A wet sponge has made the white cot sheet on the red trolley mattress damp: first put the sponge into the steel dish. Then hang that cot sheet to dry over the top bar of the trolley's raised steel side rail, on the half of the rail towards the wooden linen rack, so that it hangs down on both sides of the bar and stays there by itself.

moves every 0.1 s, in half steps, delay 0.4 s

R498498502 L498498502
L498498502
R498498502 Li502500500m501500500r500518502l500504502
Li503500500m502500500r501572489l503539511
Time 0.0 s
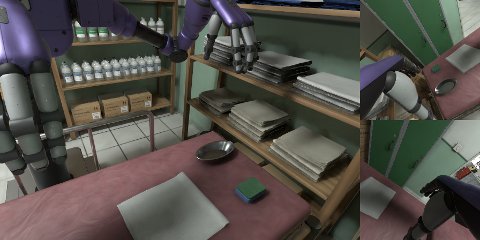C530 R435557340500600500553500415168t526482716i537682718m507683719r478684713l451681680e316489302 L547549459500600500447500585168t526518716i537318718m507317719r478316713l451319680e500561566

Li504500500m503500500r503602448l510593492
Lm503500500r504585407l513604443
Lr503537421l509564421
Lr501506460l502516440
Ll500499478
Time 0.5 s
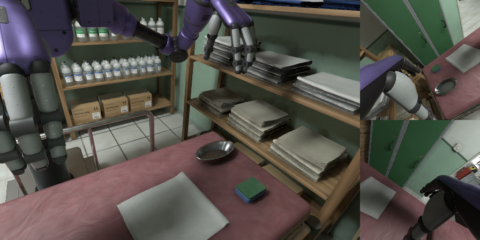C530 R435557340500600500553500415168t526482716i537682718m507683719r478684713l451681680e316489302 L547549459500600501447499585168t526518716i540318718m509317719r478393697l455369690e500561566

Lt500499500i500502501m500501500r501499497l501498491
R496498503 L499504494500496500500t500491502i500512501m500509500
R494498499 L504510483500490500500t500486502i500514501m500512500
R487498494 L507520467500482500500t500486501i500511500m500512500l500500499
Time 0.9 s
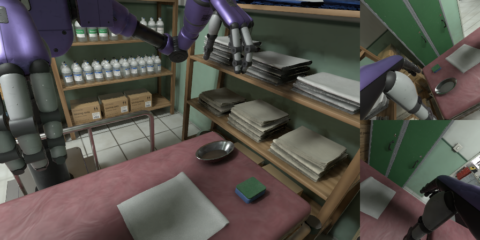C530 R435557340500600500553500415168t526482716i537682718m507683719r478684713l451681680e316489302 L547549459500600501447500585168t526519716i541318718m511317719r482430618l462433611e500561566

R478498489 L512530454498474498500t500492500i500510499m500512500
R472498486 L514538445498470498500i500511500m500512500
R465498481 L516540439497468496500i500510500m500512500
R460500477 L515542437495466497500t500497498m500505500
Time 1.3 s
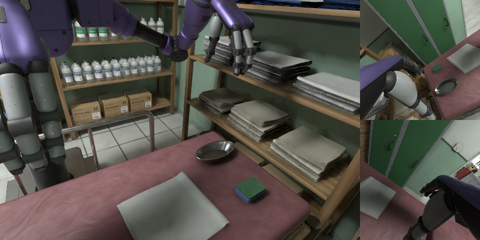C530 R434557339500600500553500415168t526482716i537682718m507683719r478684713l451681680e315489301 L549552455499600501440499580150t526507718i541332720m511329719r483429616l463432605e501559566

R456500474e452510477 L515542435495466495500t500490500m500504500
R456498476 L514538441493468495500t500499500m500501500
R458496478 L511530452493474495500t500495501i500504500m500506500r500500497l501499497
R461498479 L508526460491480495500t500497500i501500500m500501500r499500500l501500499
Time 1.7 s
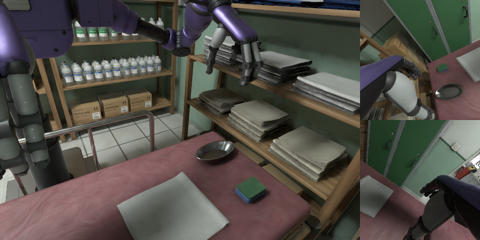C530 R427557335501600499553499415168t526482716i537682718m507683719r478684713l451681680e307490297 L552561442498600503422496563132t526502718i541345720m511343719r483429616l463432605e507549565

R469500482 L508522471491484495500t500497500r500500501e524434482
R478500489 L505516481492488497500t500499499e517480475
R483498492 L505510493492490497500i500501500m500501500e510510474
R485498496 L506512497494490499500t500492500i499505500m500505500r500500497l500499497e510516474
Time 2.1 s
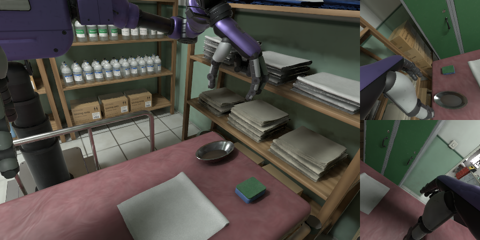C530 R418557330501600500553499415168t526482716i537682718m507683719r478684713l451681680e297490293 L555569430499600504410497544121t526495718i541347720m511347719r483429614l463431603e515530562

R485496494 L508510497496492499500t500498500i500499500m500499500r499500500l500500501e512504474
R485498492 L507506491496494499500m500498500l500500501e514502470
R485498492 L504506487496494499500r500500502e514534456
R485498494 L502506486496492499500e512566446
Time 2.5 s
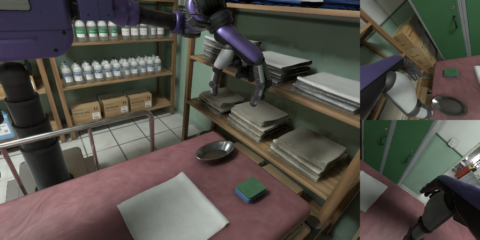C530 R415557327501600500553500415168t526482716i537682718m507683719r478684713l451681680e294491292 L557572426499600502407499537121t527493718i542346720m511346719r483429616l463432604e517527559

R481498493 L503512479496490499500
R467498482 L509522466498482498500
R452498473e445510486 L512532456500476500500
R445500467e435510485 L514540443500470500500
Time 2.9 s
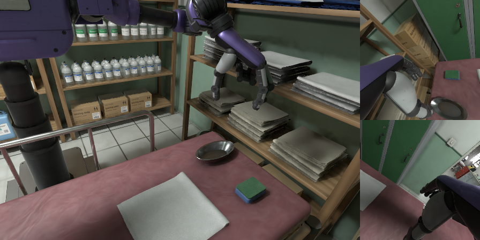C530 R412557325500600500553500415168t526481716i537682718m507683719r478684713l451681680e290491291 L558574423499600502405499531120t526491718i542345720m511345719r483430616l462432604e519524556

R440498464e427514484 L513542437500468498500e508586357
R438498464e425516486 L513544434500466498500e504566360
R438498464 L517542433499466496500e497558363
R441498466 L517542433499468496500e489554366
